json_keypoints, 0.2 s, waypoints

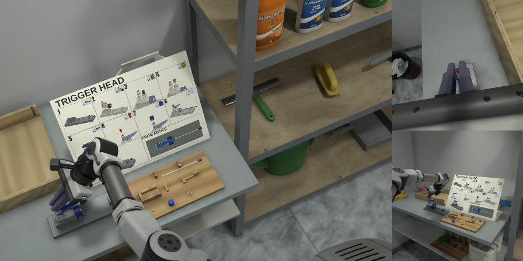R 681 606 114, -22 70 -68, 95 31 0, 8. Base. Camera -91 262 1422, 59 -4 -80, -12 -99 -4
{"arm": {"points": [707.5, 522.0, 195.5, 667.5, 602.0, 114.3, 693.9, 610.5, 114.3]}, "base": [0.0, 0.0, 0.000]}

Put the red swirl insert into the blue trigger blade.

{"arm": {"points": [708.1, 522.1, 189.4, 668.5, 602.2, 108.2, 692.9, 610.2, 108.3]}, "base": [0.2, 0.4, 0.000]}
